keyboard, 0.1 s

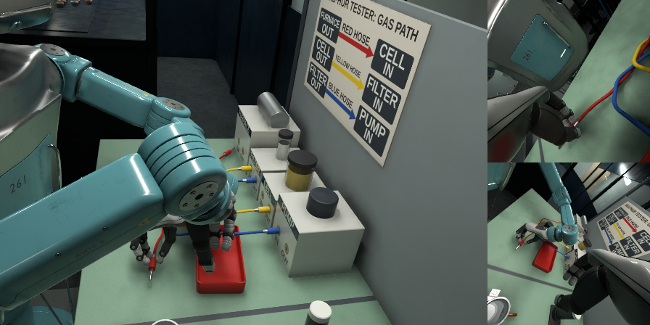R 4 404 426, 15 99 -4, 24 0 97, 30, tips 15 24 124, 21 69 125, 4 69 125. L -121 620 626, -6 99 -15, 100 5 -4, 8, tips 15 -33 125, 21 -55 126, 5 -56 126. Base. Camera 656, 6 51 86, 99 -11 0

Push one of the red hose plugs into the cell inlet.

L> a1 s6 x8
